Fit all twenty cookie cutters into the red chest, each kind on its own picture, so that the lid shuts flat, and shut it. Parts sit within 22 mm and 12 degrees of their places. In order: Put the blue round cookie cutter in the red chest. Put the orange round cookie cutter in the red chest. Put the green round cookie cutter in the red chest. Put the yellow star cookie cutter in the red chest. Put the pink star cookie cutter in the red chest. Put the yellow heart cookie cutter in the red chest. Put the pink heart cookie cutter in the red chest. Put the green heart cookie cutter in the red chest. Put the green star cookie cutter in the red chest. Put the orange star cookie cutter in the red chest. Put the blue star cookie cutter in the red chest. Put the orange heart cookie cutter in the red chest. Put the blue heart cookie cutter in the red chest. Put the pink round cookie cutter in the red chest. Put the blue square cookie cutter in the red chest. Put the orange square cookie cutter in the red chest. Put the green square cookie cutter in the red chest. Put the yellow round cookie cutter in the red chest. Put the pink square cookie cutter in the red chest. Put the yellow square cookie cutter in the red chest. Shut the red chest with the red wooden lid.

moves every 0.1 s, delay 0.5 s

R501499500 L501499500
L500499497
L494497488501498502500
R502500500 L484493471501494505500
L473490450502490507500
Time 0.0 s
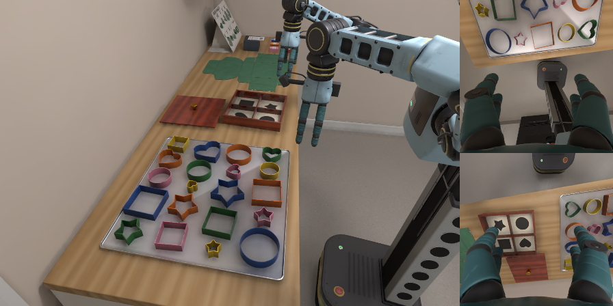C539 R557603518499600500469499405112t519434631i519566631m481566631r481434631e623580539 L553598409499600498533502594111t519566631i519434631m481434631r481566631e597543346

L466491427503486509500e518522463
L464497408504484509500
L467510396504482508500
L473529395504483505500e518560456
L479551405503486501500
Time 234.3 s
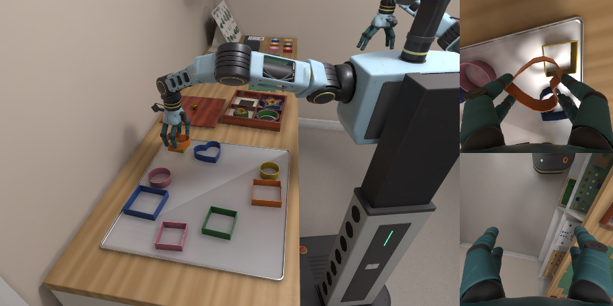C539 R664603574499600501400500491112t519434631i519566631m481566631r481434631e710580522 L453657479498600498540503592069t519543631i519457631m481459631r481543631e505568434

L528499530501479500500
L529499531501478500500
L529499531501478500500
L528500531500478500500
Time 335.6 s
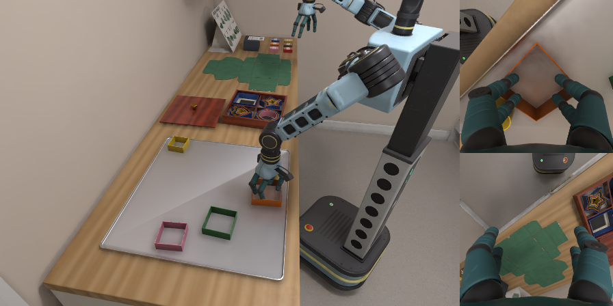C539 R597603627499600500429500430112t519434631i519566631m481566631r481434631e666580617 L533671424502600501421502438053t518536631i519466631m481466631r481534631e586563409

hold
L502498500
L502495500
L502488500
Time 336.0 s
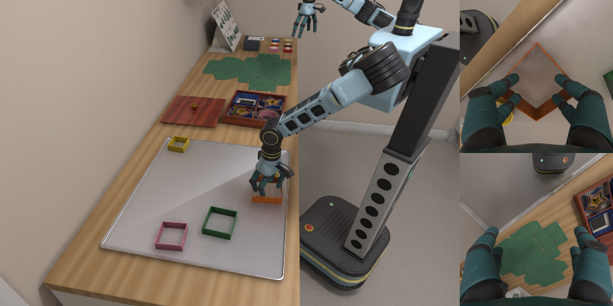C539 R597603628499600500429499430112t519434631i519566631m481566631r481434631e666580617 L533668424502600500421502438053t518536631i519466631m481466631r481535631e588561409

L501481501
L501476503
L501474506t504533494e513494500
L501479512
L500485519500501500500
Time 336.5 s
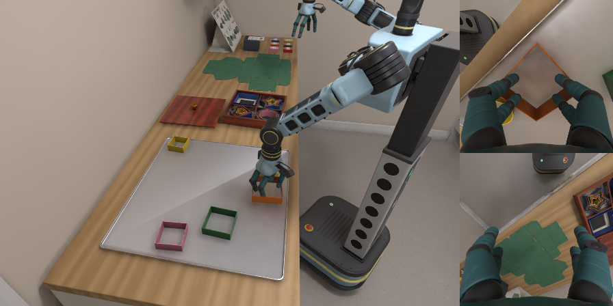C539 R597603628499600500429499430112t519434631i519566631m481566631r481434631e666580617 L534668423502600500421502438053t518536631i519466631m481467631r481535631e588561409

L499493528
L499497537
L499499546501502500500
L500499550
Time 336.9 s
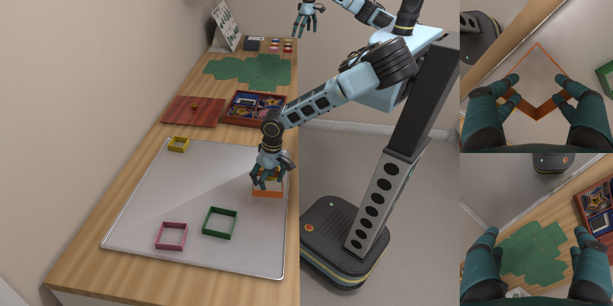C539 R597603628499600500429500430112t519434631i519566631m481566631r481434631e666580617 L534660424501600500421501438054t518536631i519466631m481467631r481535631e592558410

L499498552501502500500t505534494
L499498552
L498499552501502500500e470515504
L499500553t498490502i500508502m500508502r500490503
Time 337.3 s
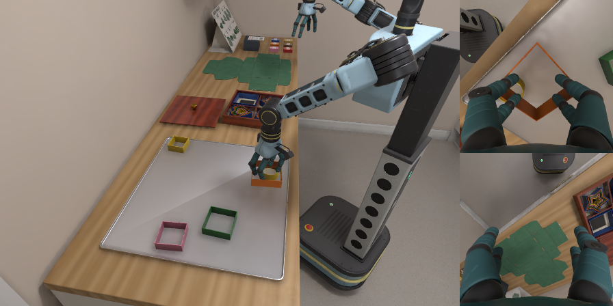C539 R597603627499600500429500430112t519434631i519566631m481566631r481434631e666580617 L533657433502600500421501439054t518536631i519466631m481467631r481535631e591557411

L498500553501502501500t496473505i500531507m500530507r500470507
L498500553500502501500t496474504i500533507m500532507r500468507
L498500553t498485501i500522503m500521503r500479503
L498499553501502500500r500490500
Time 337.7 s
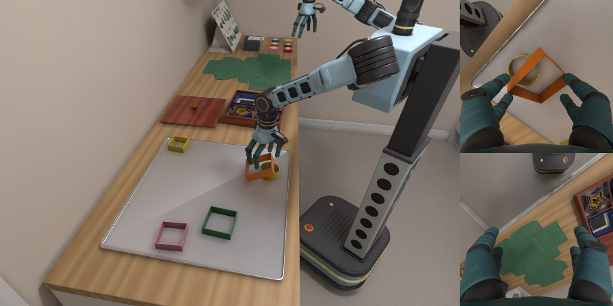C539 R597603628499600500429500430112t519434631i519566631m481566631r481434631e666580617 L532656451502600500420501441105t521560629i519439628m481439628r481562628e582558413

L499499553i500505500m500505500
L499499553501502500500
L499500553r500499500
L499500553
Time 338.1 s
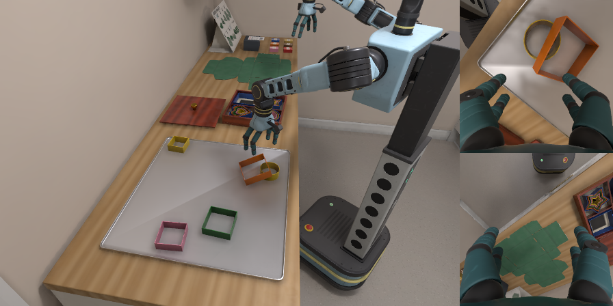C539 R597603628499600500429500430112t519434631i519566631m481566631r481434631e666580617 L531657469502600500418501442076t519544631i519451631m481452631r481548631e571565415

L498500554501501501500
L498500554501502501500
L498500554
L499499553500502501500
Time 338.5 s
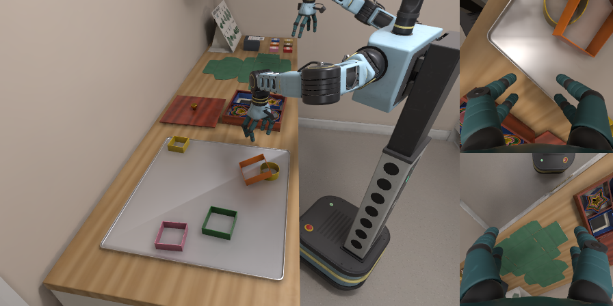C539 R597603628499600500429500430112t519434631i519566631m481566631r481434631e666580617 L530657487502600500417502444060t518538631i519462631m481462631r481538631e558577420

L499499553500502501500
L499499553500502501500
L499499553
L498499554501502501500
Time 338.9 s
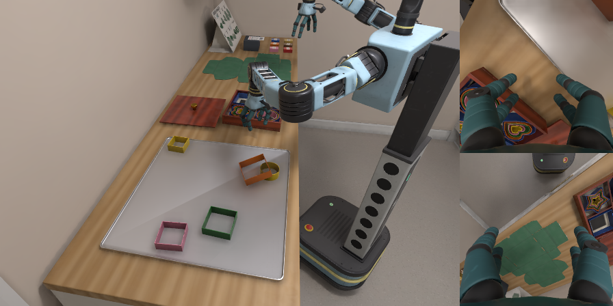C539 R597603628499600501429500430112t519434631i519566631m481566631r481434631e666580617 L529657506502600500416502445059t518538631i519462631m481462631r481538631e547595432

L498500554501502501500
L499500553501502501500
L500500552500502501500
L500499551501502501500
